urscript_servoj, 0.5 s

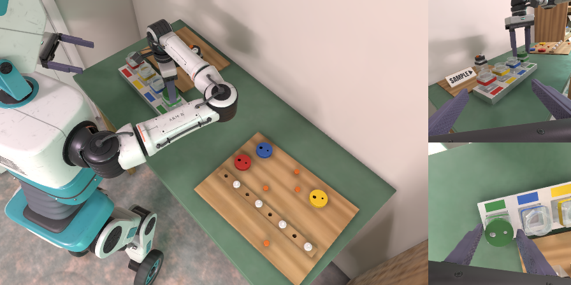R joints 93 40 -87 104 -87 94 111, 446 -162 97, 0 0 -100, 72 69 0, 68. L joints 39 81 -61 107 -11 44 -105, 444 202 118, 33 -92 -21, -94 -33 0, 128. Torso joints 347. Base. Camera -199 -640 996, 48 23 -84, 43 -90 0
servoj([1.6214, 0.6908, -1.5232, 1.8187, -1.5128, 1.6431, 1.9417]) # right
rq_move(120) # right
servoj([0.6728, 1.4185, -1.0714, 1.8606, -0.1905, 0.7595, -1.8400]) # left
rq_move(0) # left
set_torso([0.347])
set_base([0.000, 0.000, 0.0000])

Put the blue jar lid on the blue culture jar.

servoj([1.6738, 0.7320, -1.5043, 1.8261, -1.4633, 1.6844, 1.8297]) # right
servoj([0.6707, 1.4164, -1.0725, 1.8590, -0.1904, 0.7589, -1.8434]) # left
set_torso([0.348])
set_base([0.000, 0.000, 0.0002])
